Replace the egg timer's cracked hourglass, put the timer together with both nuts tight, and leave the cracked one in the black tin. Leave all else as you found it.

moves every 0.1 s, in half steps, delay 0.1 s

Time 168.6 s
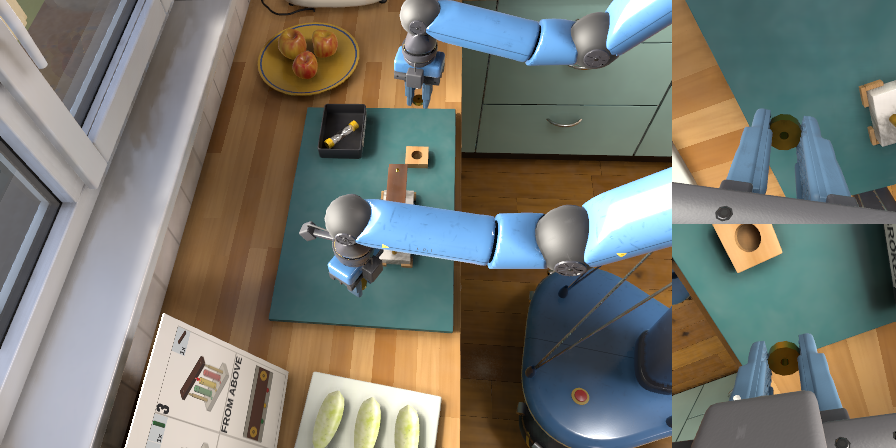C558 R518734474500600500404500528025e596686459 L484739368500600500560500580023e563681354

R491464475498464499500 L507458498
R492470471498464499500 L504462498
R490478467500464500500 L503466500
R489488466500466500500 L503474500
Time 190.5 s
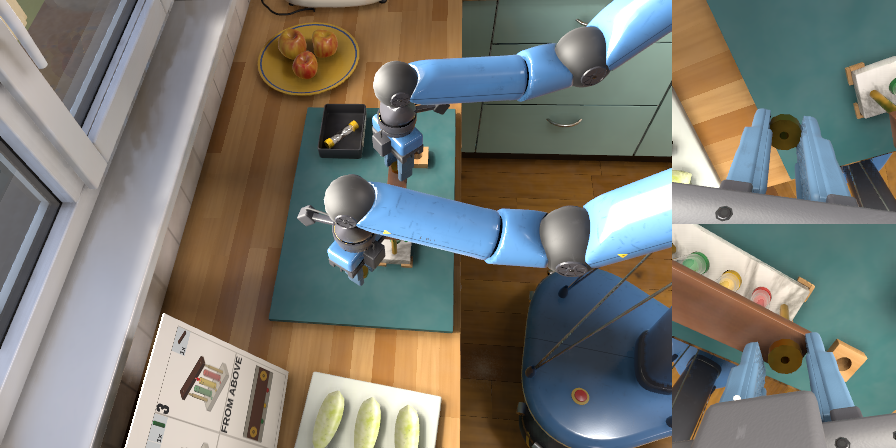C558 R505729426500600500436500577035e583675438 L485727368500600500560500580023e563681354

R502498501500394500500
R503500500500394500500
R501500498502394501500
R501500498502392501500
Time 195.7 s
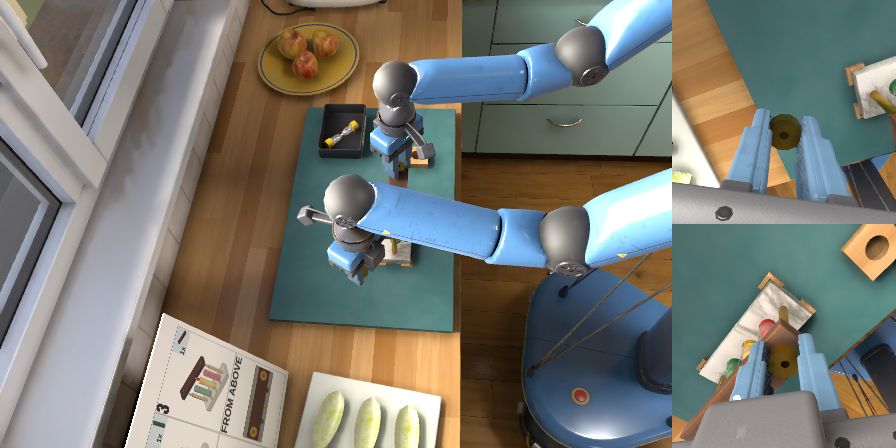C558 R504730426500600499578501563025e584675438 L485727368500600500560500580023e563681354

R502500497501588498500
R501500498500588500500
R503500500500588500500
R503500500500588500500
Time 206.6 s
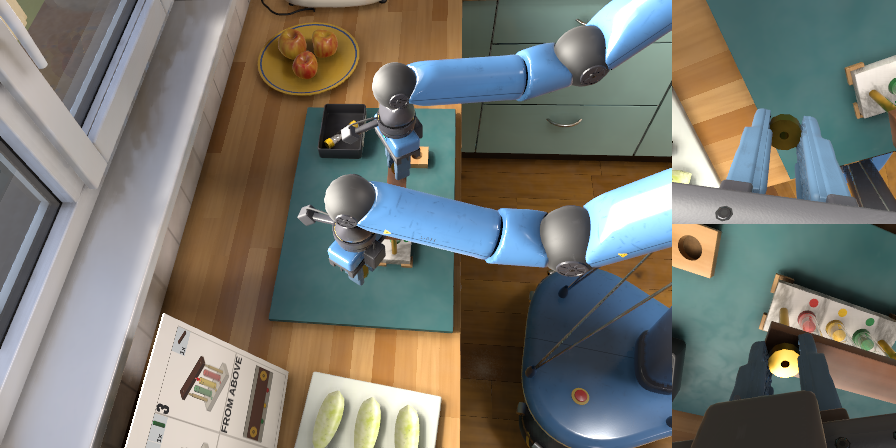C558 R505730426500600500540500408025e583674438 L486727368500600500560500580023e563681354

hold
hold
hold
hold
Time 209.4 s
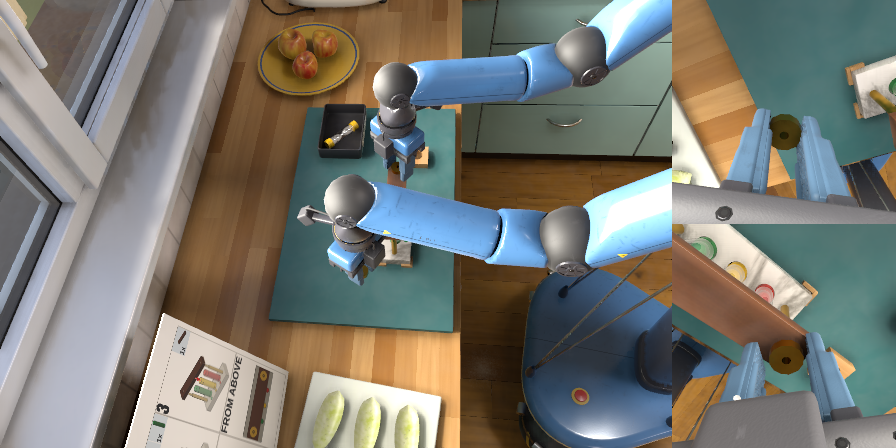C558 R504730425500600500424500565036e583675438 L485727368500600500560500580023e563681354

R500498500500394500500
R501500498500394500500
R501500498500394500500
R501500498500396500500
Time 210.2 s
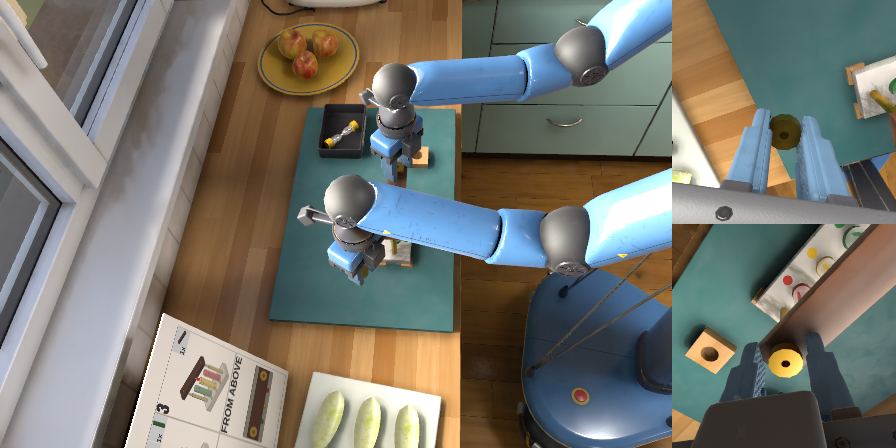C558 R505730425501600500438501421036e583675438 L485727368500600500560500580023e563681354

R502500501499440502500
R502502501500458500500
R500500500500478500500
hold
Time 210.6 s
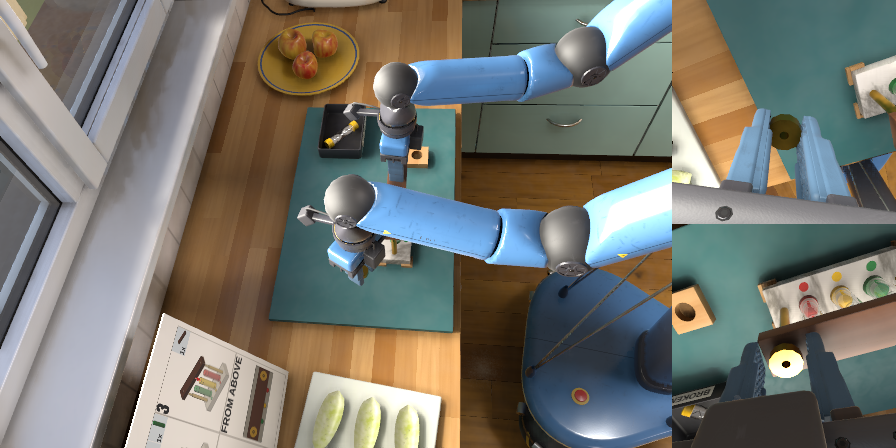C558 R505730426500600500481500402036e584675438 L485727368500600500560500580023e563681354

hold
R501500498500502500465
hold
hold
hold
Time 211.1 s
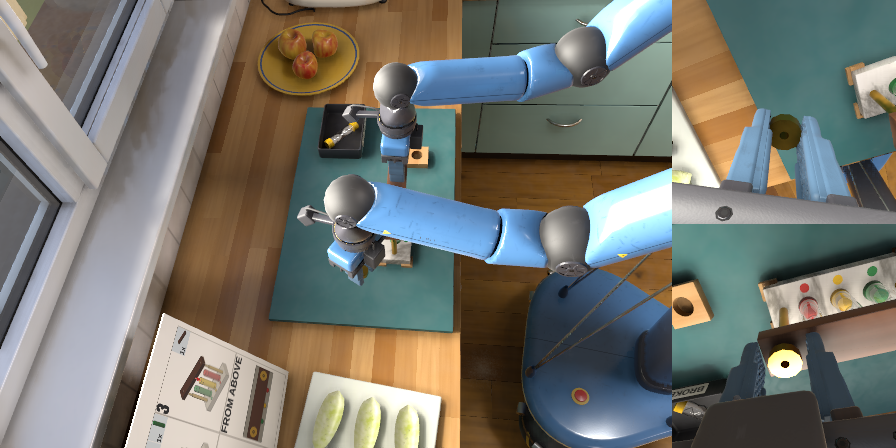C558 R505730425500600500483500401036e583675438 L485727368500600500560500580023e563681354

hold
hold
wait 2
R500498500500510500500
R500498500500520500500
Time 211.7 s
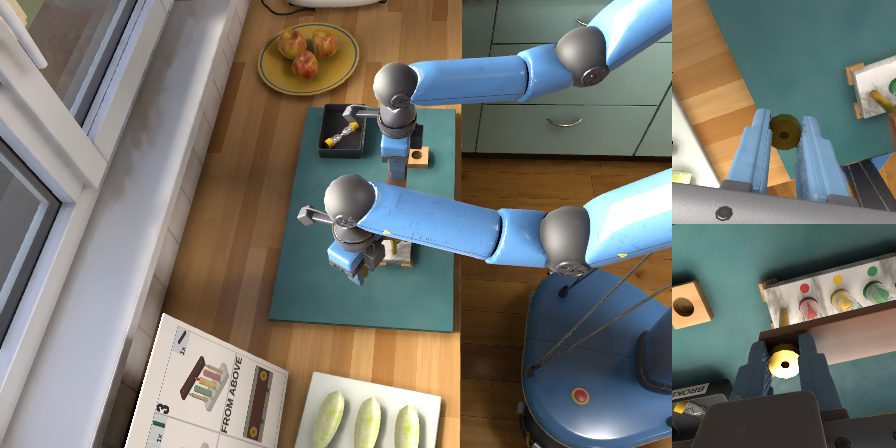C558 R505730425500600500483500401025e584675438 L485727368500600500560500580023e563681354

R500498500500532500500
R500498500500544500500
R500500500500554500500
R500500500500560500500
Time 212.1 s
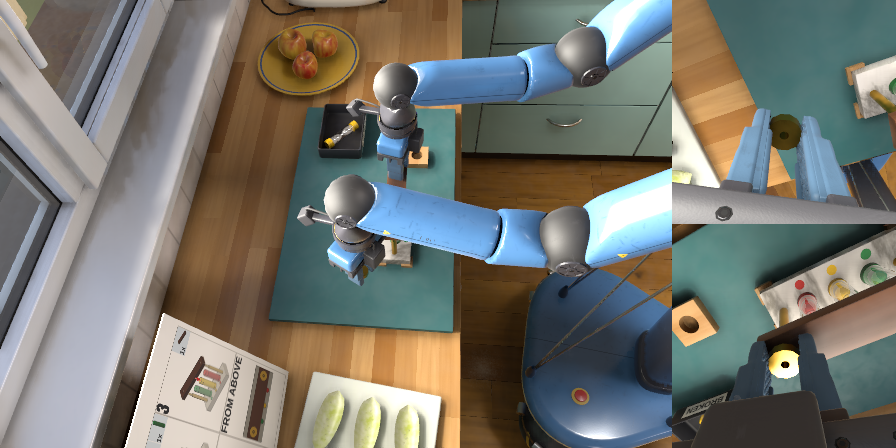C558 R505730425500600500460500408025e584675438 L485727368500600500560500580023e563681354

R502500501500556500500
R502498501500548500500
R502498501500538500500
R502498501500526500500
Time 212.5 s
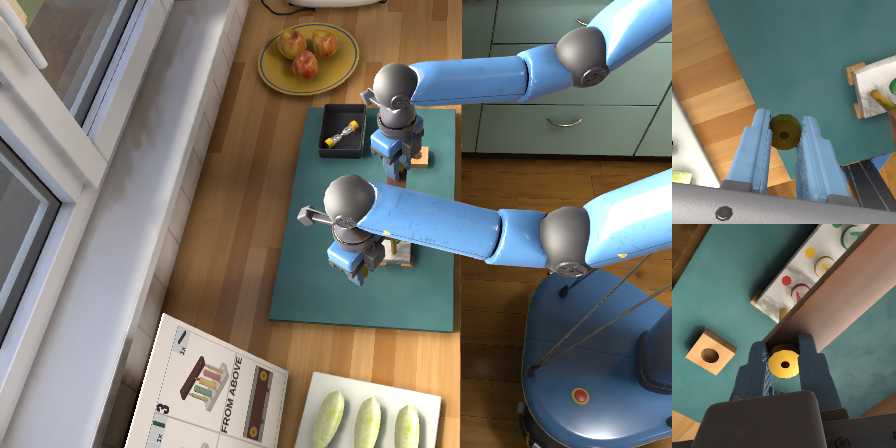C558 R505730425500600500427500432025e584675438 L485727367500600500560500580023e563681354

R502498501500514500500
hold
hold
R503498502500508500500
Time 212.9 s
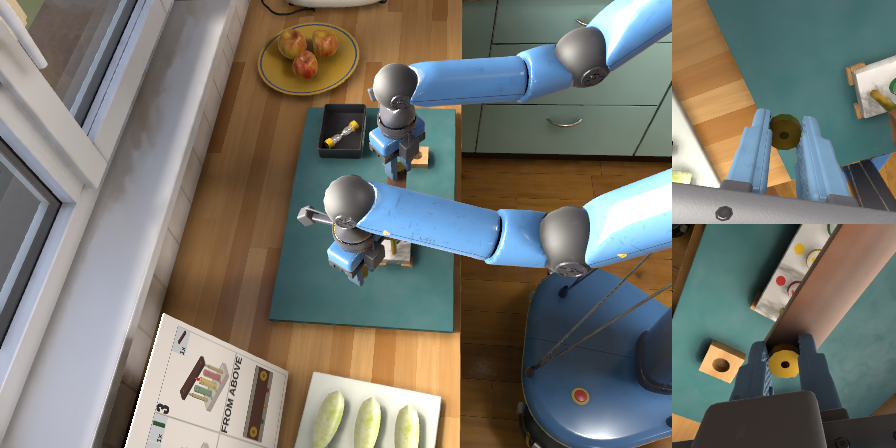C558 R504730425500600500418500442025e583675438 L485727367500600500560500580023e563681354

R503498502500520500500
R502498501500534500500
R502498501500544500500
R502498501500554500500
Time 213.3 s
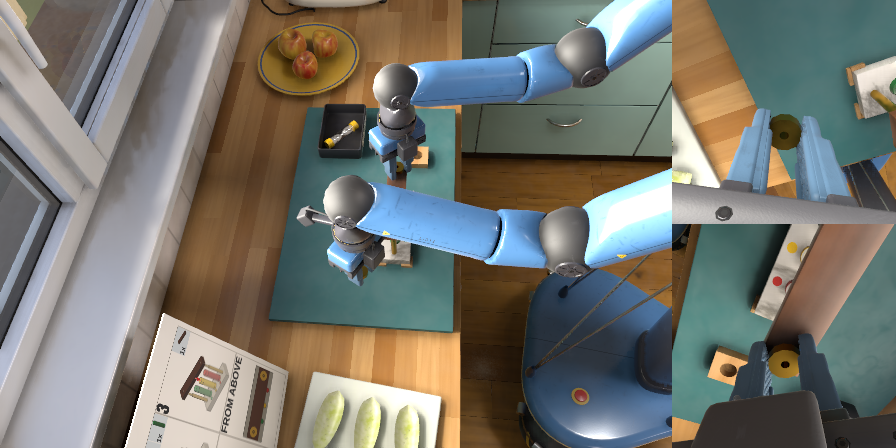C558 R504730425500600500411500455025e584675438 L485727367500600500560500580023e563681354

R503498502500560500500
R503498502500556500500
R503498502501548498500
R503498502500538497500
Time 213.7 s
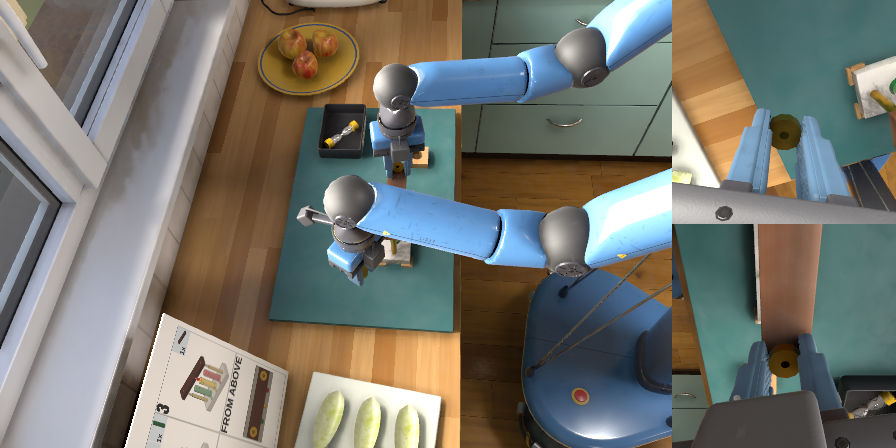C558 R504730425500600500400500495025e584675438 L485727367500600500560500580023e563681354

R503498502498526499500
R503498502500514500500
hold
hold
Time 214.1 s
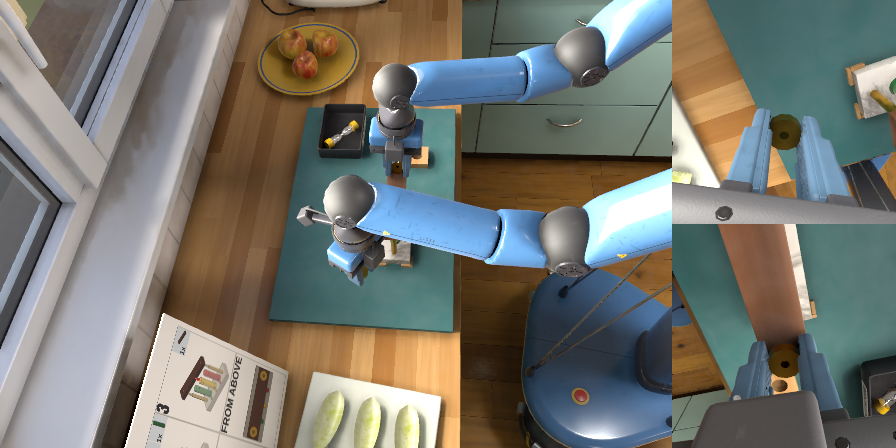C558 R504730425500600500401500516025e583675438 L485727367500600500560500580023e563681354

R505498504501510498500
R505498504501522498500
R503498502500532500500
R503498502500542500500
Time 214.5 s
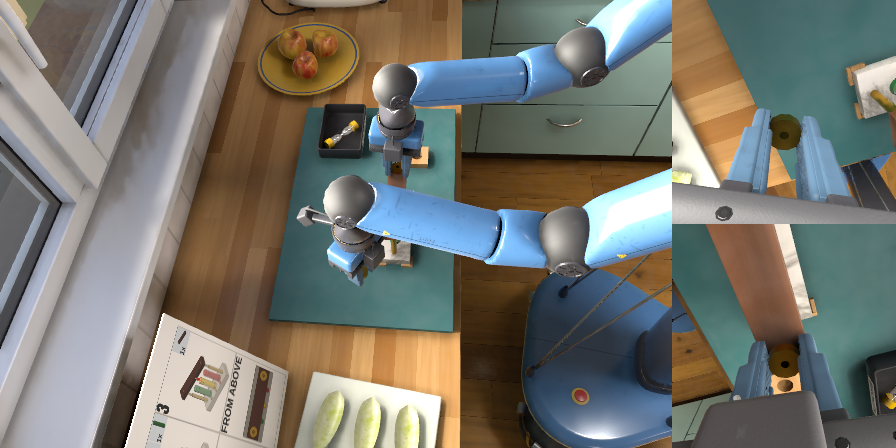C558 R504730425500600500402500522025e583675438 L485727367500600500560500580023e563681354

R503498502501554498500
R503498502501560498500
R505498504500556500500
R505498504500548500500
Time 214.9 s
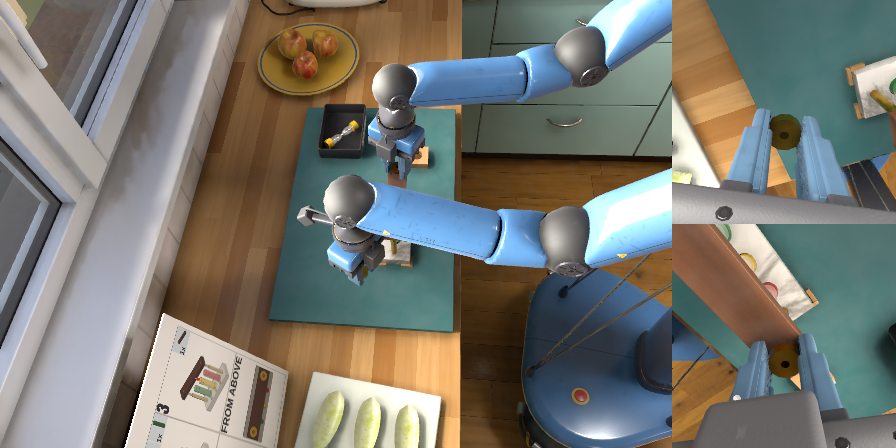C558 R504730425500600500416500555025e583675438 L485727368500600500560500580023e563681354

R503498502500538497500
R503498502500528497500
hold
hold
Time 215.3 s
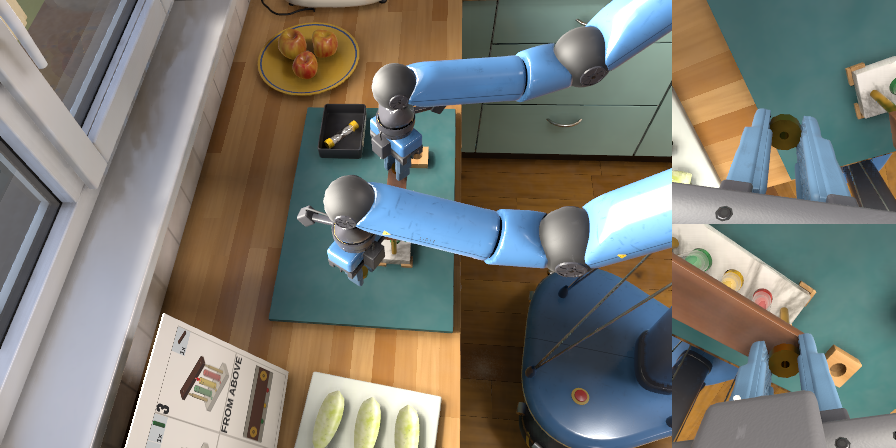C558 R504730425500600500439500579025e583675438 L485727367500600500560500580023e563681354

R506498502500502500500
hold
hold
R503498502500506497500
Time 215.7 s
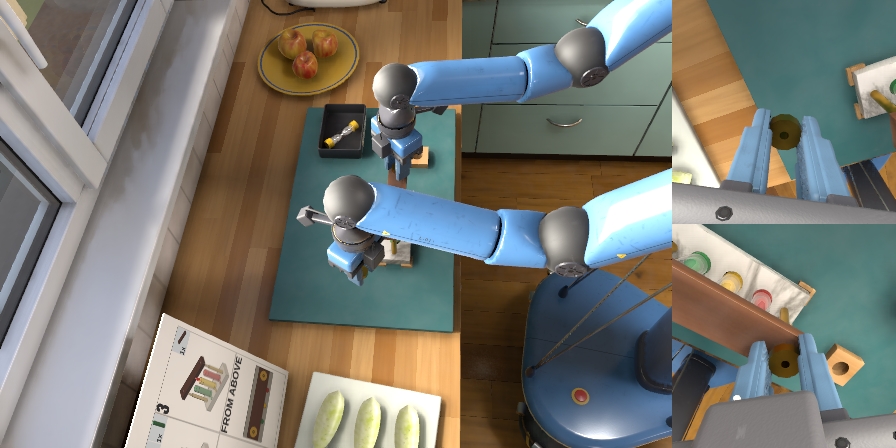C558 R504730425499600500441500581025e584675438 L485727367500600500560500580023e563681354

R503498502500512497500
R503500502501518498500
R506500502501520498500
R506498502500518500500
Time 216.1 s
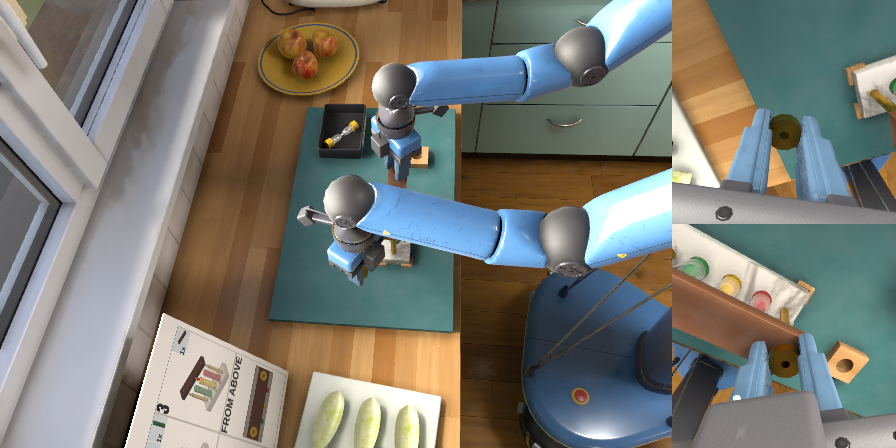C558 R504730425500600500448500585025e583675438 L485727367500600500560500580023e563681354

R506498502500514500500
R505498504500508497500
hold
hold
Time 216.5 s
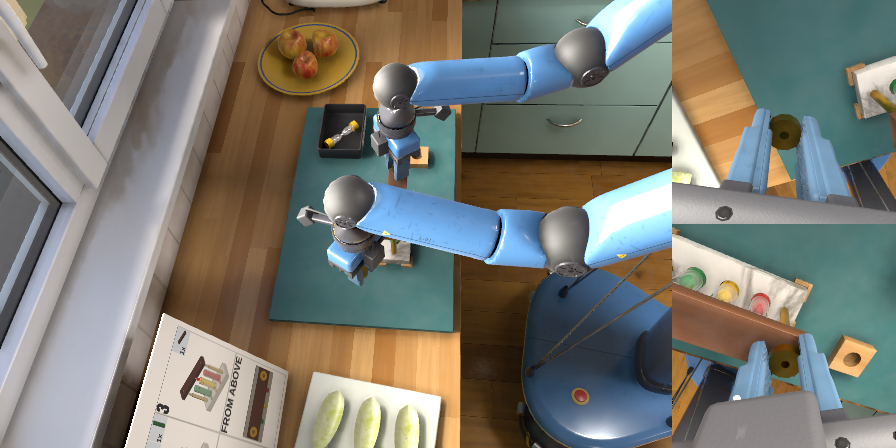C558 R504730425500600500456500590025e583675438 L485727367500600500560500580023e563681354

R504498501501506498500
R504498501501512498500
R506498502498520499500
R506498502498522499500
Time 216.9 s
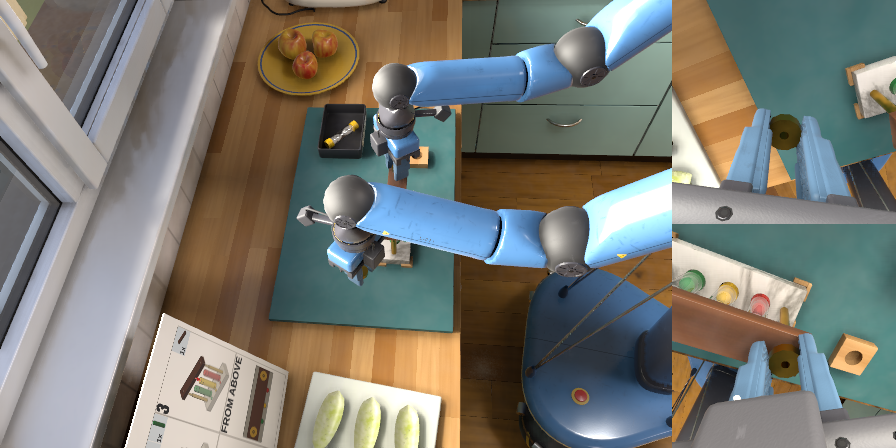C558 R504730425500600500460500592025e583675438 L485727368500600500560500580023e563681354

R504498501501518498500
R504500501501514498500
hold
hold
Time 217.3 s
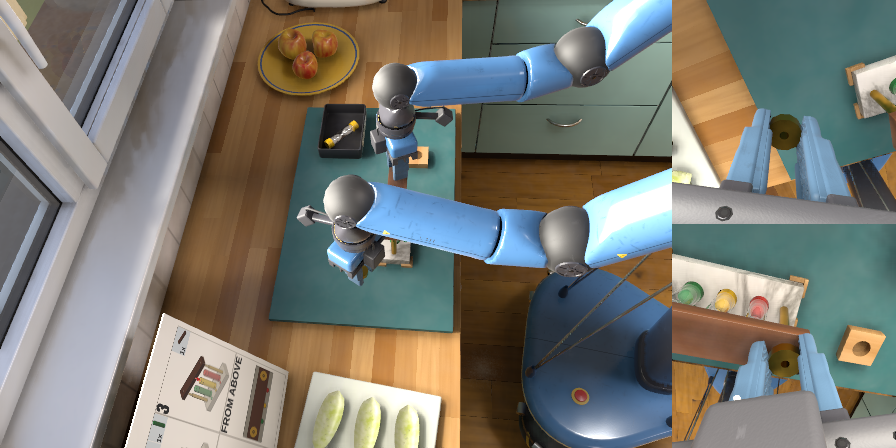C558 R504730425500600500472500596025e583675438 L485727368500600500560500580023e563681354

R504500501498506499500
R504500501498510499500
R504500501500516500500
R503500500500522500500
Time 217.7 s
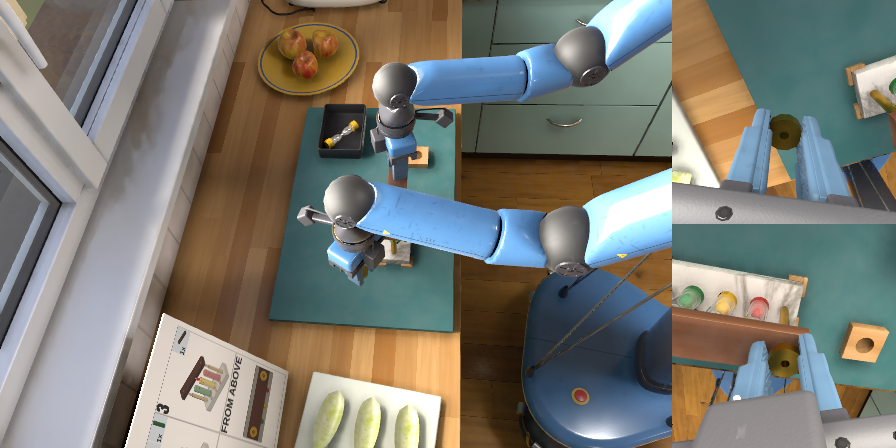C558 R504730425500600500477500597025e583675438 L485727368500600500560500580023e563681354

R503500500500526500500
R503500500500530500500
R503500500501528498500
R500500500501522498500
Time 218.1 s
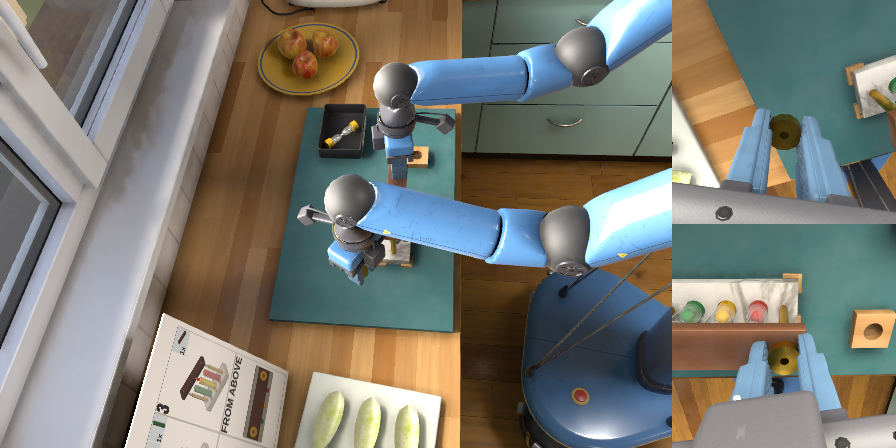C558 R504730425500600500496500600024e584675438 L485727368500600500560500580023e563681354

R500500500500518500500
R500498500499514502500
R500498500500508500500
hold
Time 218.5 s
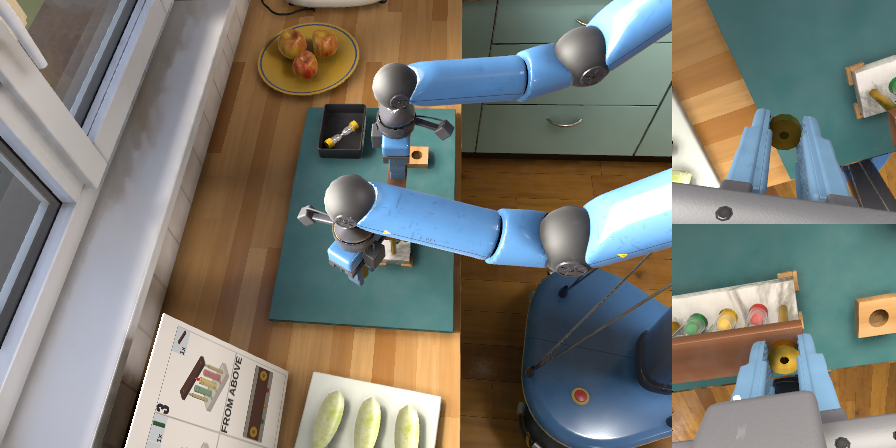C558 R504730425500600500509500600023e583675438 L485727368500600500560500580023e563681354

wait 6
R500498500500502500515
hold
hold
hold
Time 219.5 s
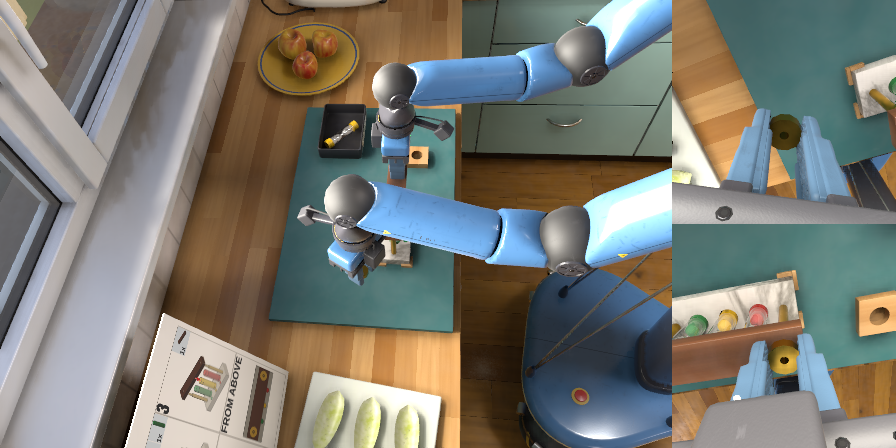C558 R504730425500600500511500599023e583675438 L485727368500600500560500580023e563681354

hold
hold
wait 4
R503500500
hold
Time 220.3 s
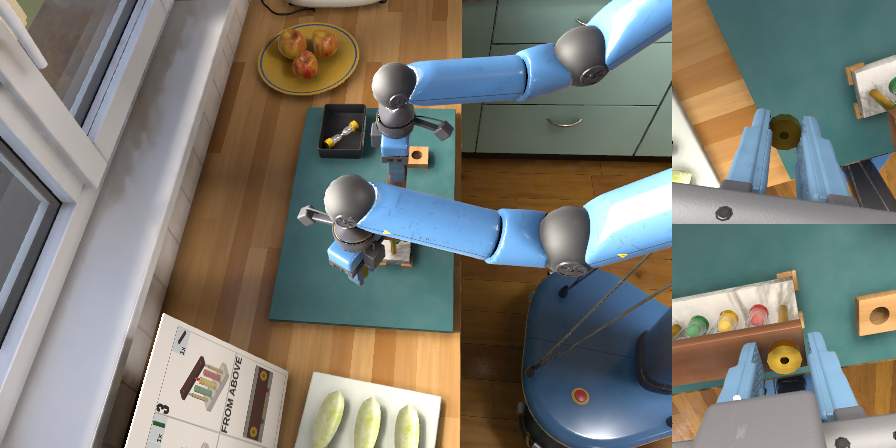C558 R504730425500600500511500599038e583674438 L485727368500600500560500580023e563681354

hold
hold
R500488500
R502476501
R507466511
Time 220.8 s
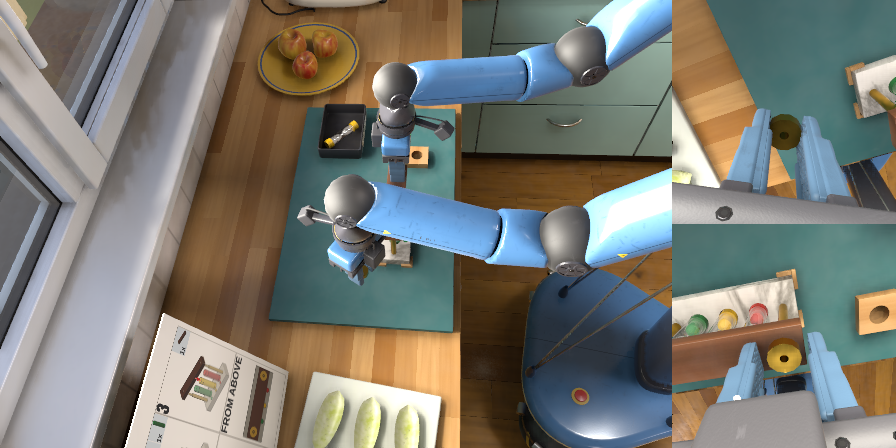C558 R504729425500600500511500599038e583675438 L485727368500600500560500580023e563681354

R512466524
R518480539500502500500
R524496554500504500500
R526506561500506500500
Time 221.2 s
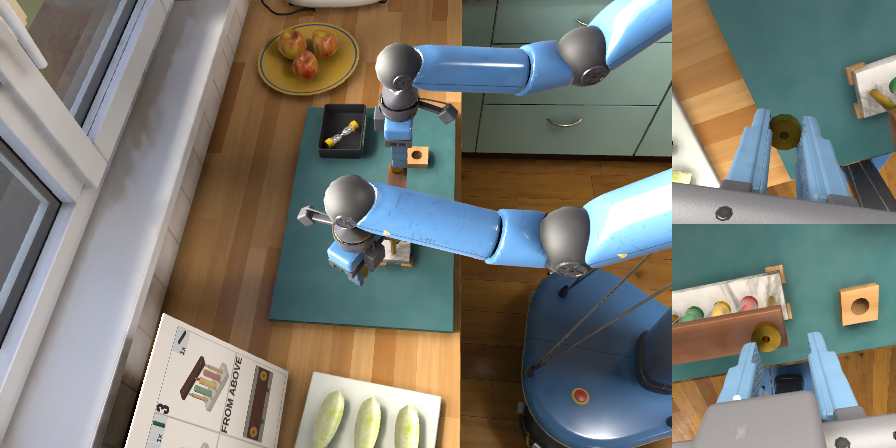C558 R506723429500600500512500599038e585677440 L485727367500600500560500580023e563681354

R525506563500504500540
R526506561500504500540 L505498507
R527504559500504500540 L509496515
R527504559501504498540 L514494524
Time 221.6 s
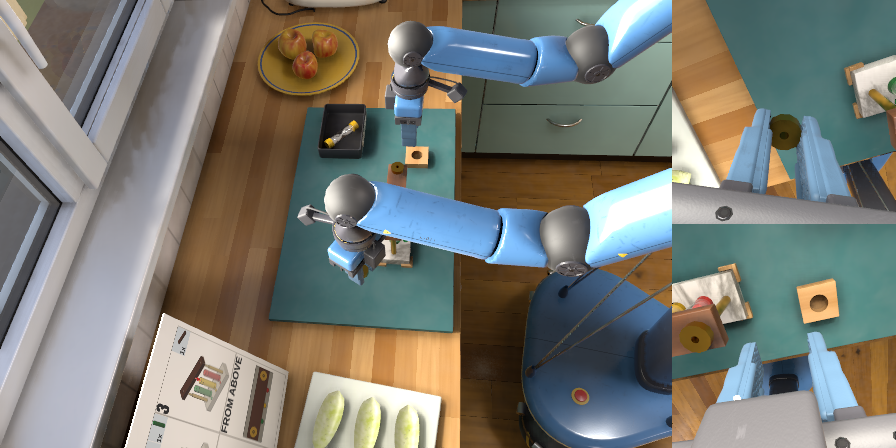C558 R512724444500600500516500599038e590682447 L486726368500600500560500580023e564681354

R526504558501504498540 L519494530
R526506558500504500535 L524494534
R527506559500504500500 L526492538
R527506559500504500500 L528490539
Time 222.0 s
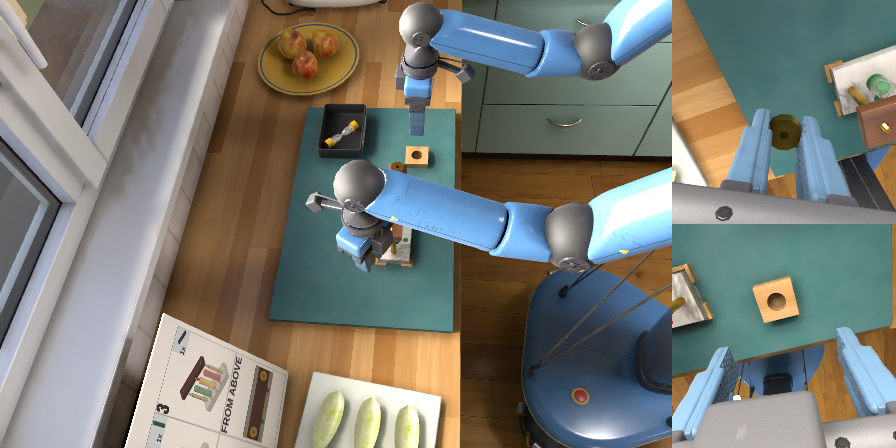C558 R517725457500600500519500598088e595686452 L490725374500600500560500580023e566683357

R527504557500504500500 L529492541
R527506557501506498500 L528494539
R527506557 L524496537
R525504555500504500500 L521500534
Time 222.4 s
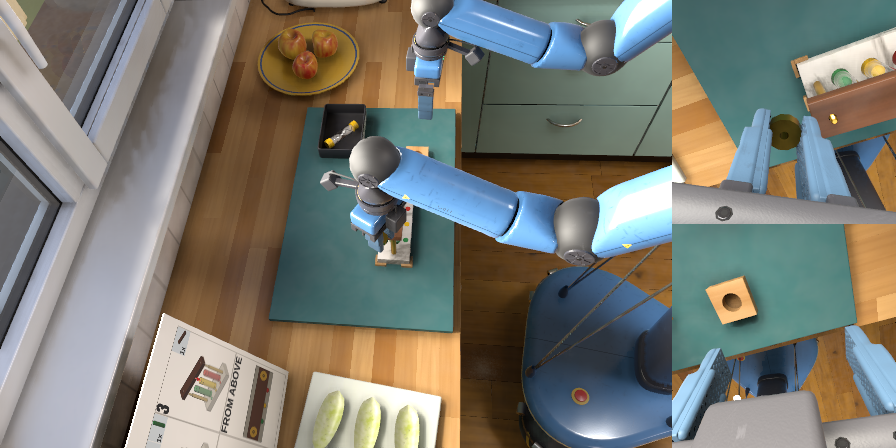C558 R523726470500600500522500598094e599688457 L495724383500600499560501580023e570685360

R522504550500504500500 L520506533
R518504539 L516506525
R512504527 L510506516
R506502512502502501500 L507502508
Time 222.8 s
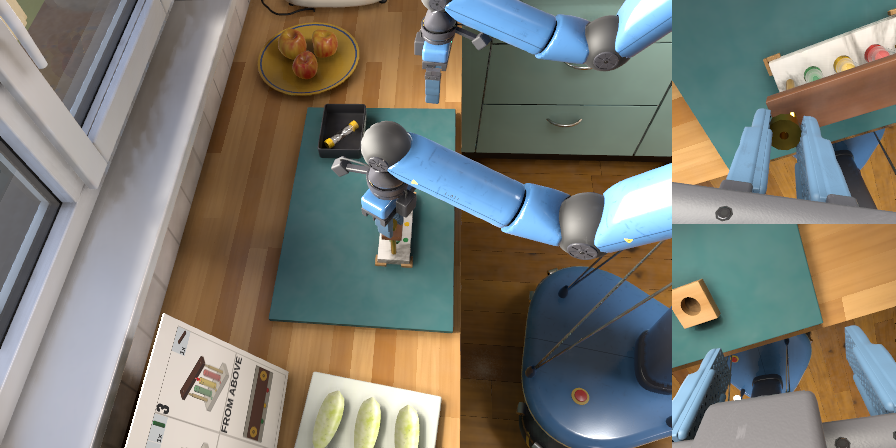C558 R528728481500600499524500597094e602690461 L500725390500600499560500580023e572686363

hold
R500498500500500500500
hold
L500500500
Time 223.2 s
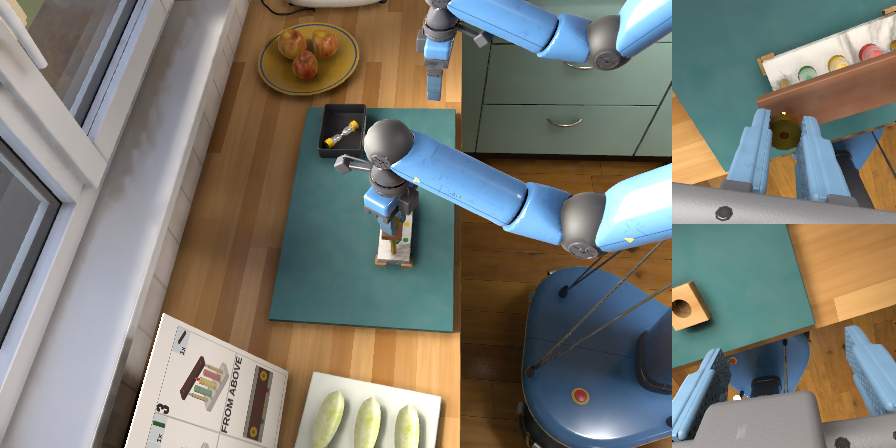C558 R529728483500600500525500597094e603690462 L500725391500600500560500580023e573686363

L499500502
L499502502
L500504500
L500504500
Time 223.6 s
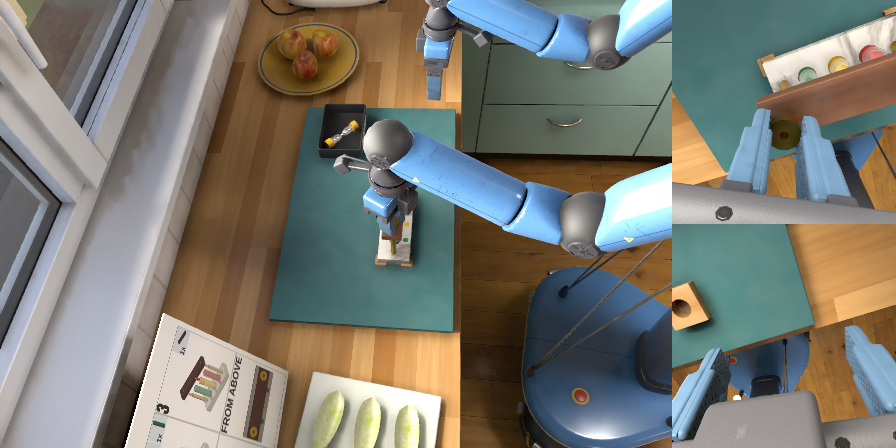C558 R529728483500600500525500597094e603690462 L500725392500600500560500580023e573686363

L500504500
L500506503
hold
L502502501
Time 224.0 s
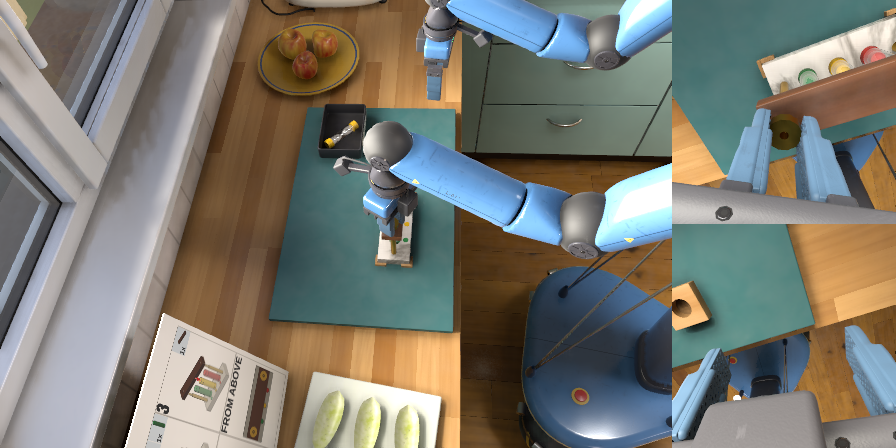C558 R529728483500600500525500597094e603690462 L500727392500600500560500580023e573686363

L500500500
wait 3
L501500498
hold
L501500498
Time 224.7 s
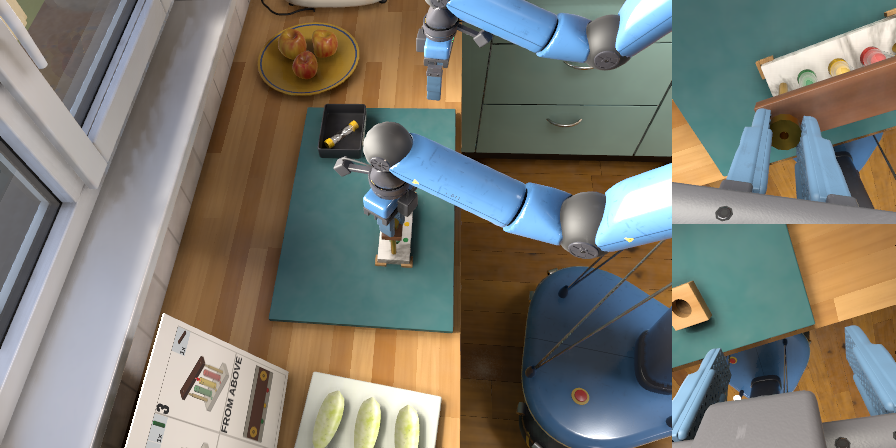C558 R529728483500600500525500597094e603690462 L500727392500600500560500580023e573686363

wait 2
L501500498
L501502498
hold
L500502500
L500500500
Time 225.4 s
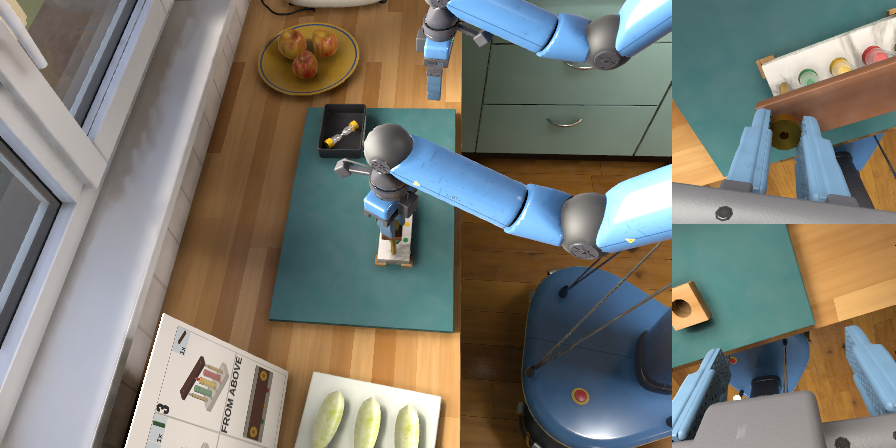C558 R529728483500600500525500597094e603690462 L500728392500600500560500580023e573687363

L500502500
hold
hold
L500502500500512500500
L500502500500526500500
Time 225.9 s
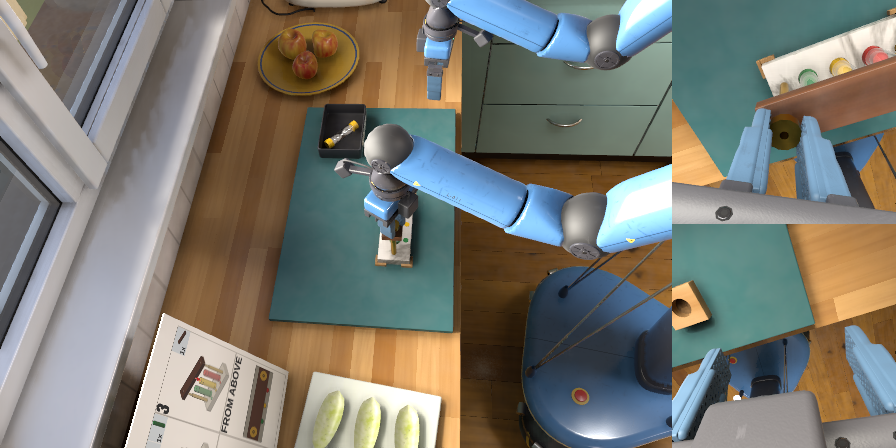C558 R529728483500600500525500597094e603690462 L500728392500600500560500580023e573687363

L500502500500538500500
L500502500500550500500
L500502500500564500500
L500500500500576500500
